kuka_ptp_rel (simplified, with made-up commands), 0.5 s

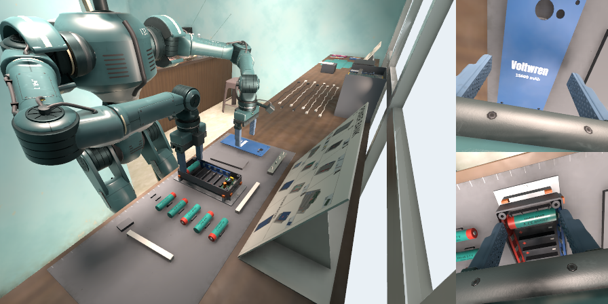R joints 76 25 -91 111 -105 88 -93, 366 -42 57, 0 0 -100, 0 100 0, 70. L joints 76 51 -91 109 -103 81 57, 424 216 43, 0 0 -100, -4 -100 0, 100. Torso joints 430. Base. Camera 754 -465 462, -43 72 -54, 85 52 2

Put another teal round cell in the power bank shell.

R: PTP_REL {A1 0.82, A2 0.24, A3 0.74, A4 0.63, A5 1.08, A6 0.81, A7 0.19}
R: GRIP(68.8)
